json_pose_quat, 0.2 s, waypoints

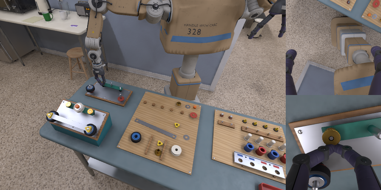R 64 -645 932, 3 -2 -100, 64 77 1, 0, tips 0 -3 144, 0 4 146. L 284 200 1341, 0 0 -100, 0 -100 0, 126, tips 0 75 146, 0 -74 147. Base. Camera 915 -449 1653, -70 8 -71, 11 99 0
{"right": {"position": [0.064, -0.645, 0.932], "rotation": [0.018, 0.340, 0.940, -0.002], "gripper": 0.000, "thumb": [0.000, -0.003, 0.144], "index": [0.000, 0.004, 0.146]}, "left": {"position": [0.284, 0.200, 1.341], "rotation": [0.001, -1.000, -0.001, 0.001], "gripper": 0.126, "thumb": [0.000, 0.075, 0.146], "index": [0.000, -0.074, 0.147]}, "base": [0.000, 0.000, 0.000]}

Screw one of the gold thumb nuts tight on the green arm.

{"right": {"position": [0.048, -0.636, 0.932], "rotation": [0.002, 0.401, 0.916, 0.002], "thumb": [0.000, 0.018, 0.131], "index": [0.000, -0.029, 0.123]}, "left": {"position": [0.283, 0.200, 1.341], "rotation": [0.000, -1.000, -0.001, 0.001]}}
